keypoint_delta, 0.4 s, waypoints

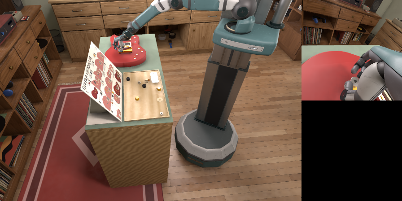R -262 806 1289, -18 96 -20, -73 0 68, 12, tips 17 28 107, 18 65 108, 6 44 74. Base. Camera 1728, -2 72 69, 100 2 0

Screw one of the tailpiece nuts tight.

R515500498495501504502501498t501501499i500500500m500500500 B500500500
